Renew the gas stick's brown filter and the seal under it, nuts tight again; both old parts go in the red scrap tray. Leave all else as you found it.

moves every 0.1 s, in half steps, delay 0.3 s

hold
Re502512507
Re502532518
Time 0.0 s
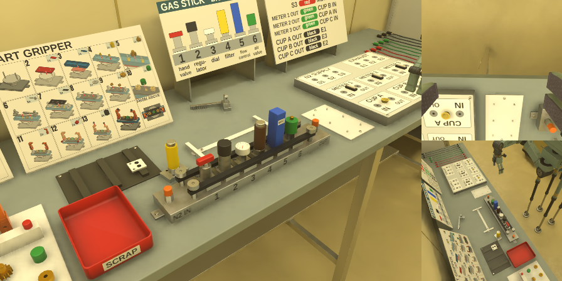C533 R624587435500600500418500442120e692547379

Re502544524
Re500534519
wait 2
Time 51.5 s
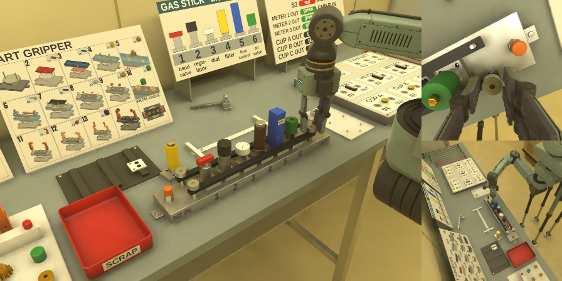C533 R559612437500600500600500504028e641562400

R500500500500620500500e498486495
R500500500500614500500e502504501
R500500500500616500500e502502501
R500500500500618500500e500500500
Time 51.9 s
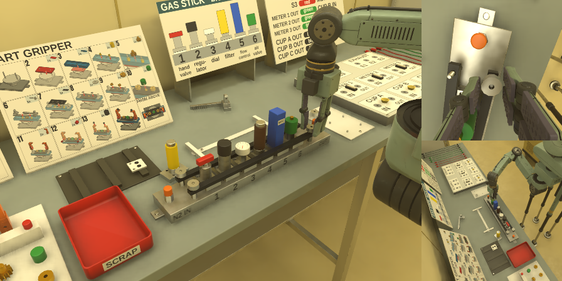C533 R559612437500600500565500424028e640553397

R500500500500618500500e501498498
R500500500500616500500e500502500
R500500500500618500500e500500500
R500500500500618500500e500500500
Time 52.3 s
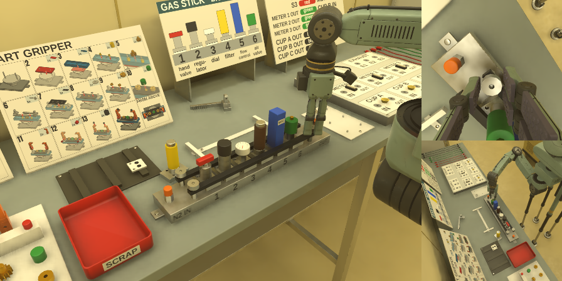C533 R559612437500600500482500402028e640553397

R500500500500616500500e501496498
R500500500500616500500e500500500
R500500500500618500500e501498498
R500500500500616500500e501508503
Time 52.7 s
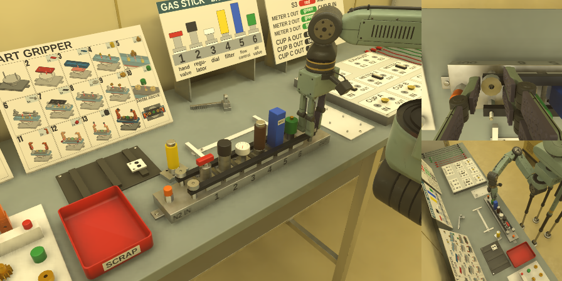C533 R559612437500600500412500453028e640553397

R500500500500616500500
R500500500500602500487e501510504
R500500500500518500500
R500500500500430500500
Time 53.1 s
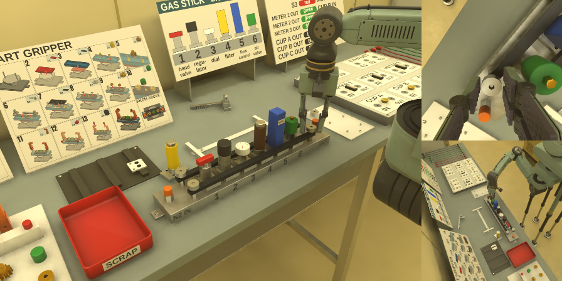C533 R559612437500600500408500538028e640553397

R500500500500388500500
R498500499500382500500
R498500499500380500500e499540515
R498500499500380500490e499508504
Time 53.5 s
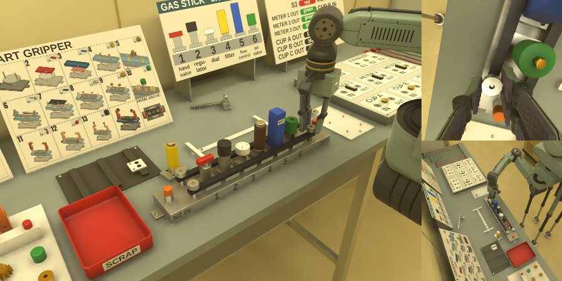C533 R559612437500600500415500553023e641559399

R498500499500380500500e500500500
R498500499500380500500e501496498
R500500500500380500500e501498498
R500500500500380500500e499510504
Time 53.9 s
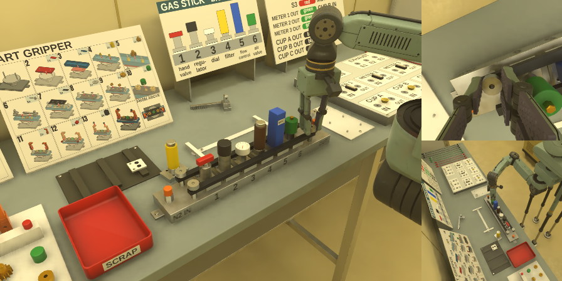C533 R559612437500600500405500468022e641566401

R500500500500382500500e500500500
R500500500500382500500e500500500
R500500500500382500500e498494499
R500500500500380500500e501496498
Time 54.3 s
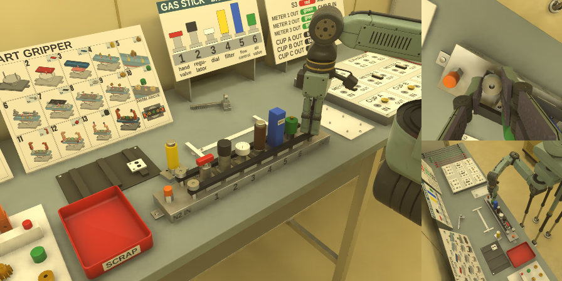C533 R559612437500600500467500406022e641567401

R500502500500382500500e500500500
R500502500500384500500e497500501
R500502500500382500500e499506502
R500502500500384500500e498496499
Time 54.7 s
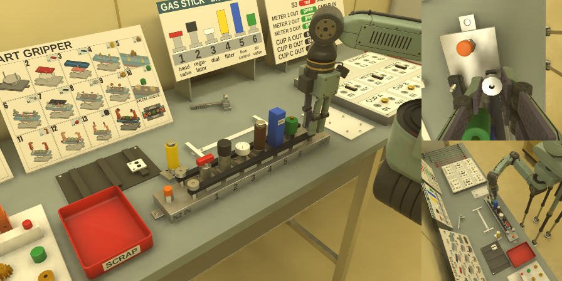C533 R559612437500600500554500416022e641566401

R500502500500382500500e499504502
R500500500500382500500e499504502
R500496500500382500500e497498501
R500494500500392500500e499508504
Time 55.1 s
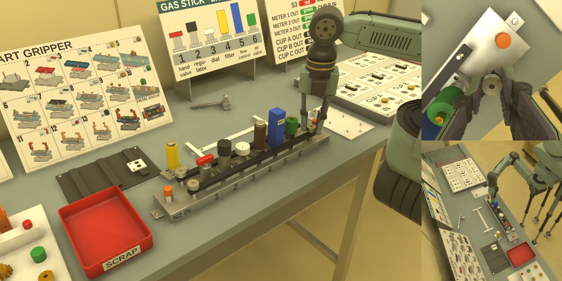C533 R559612437500600500599500488022e641566401

R500494500500430500500
R500498500500478500500
hold
hold
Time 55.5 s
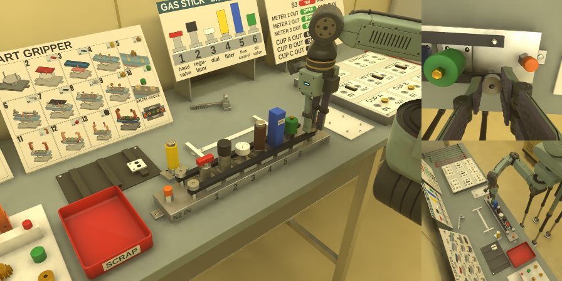C533 R559611436500600500573500569022e640567402

R500482500500508500500
R501466503500522500500
R510466514500548500500e500464489
R522476529500574500500e504460482
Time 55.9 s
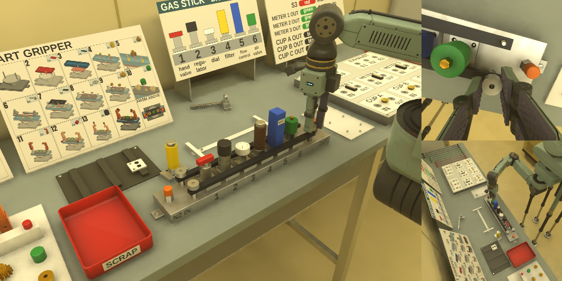C533 R559611436500600500566500575022e640568402

R537486547500596500500e505462479
R545496560500608500500e505470480
R551504567500616500500e503476484
R549512566503616499500e500476489
